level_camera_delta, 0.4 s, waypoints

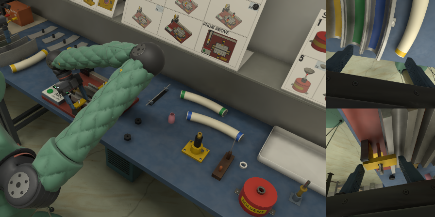R -311 906 986, 41 87 -28, 56 0 83, 73. L -787 825 1376, 0 100 0, 80 0 -61, 110. Camera 992, 6 68 73, 100 -8 0

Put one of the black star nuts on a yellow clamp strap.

R506466497500499501500 L500500500
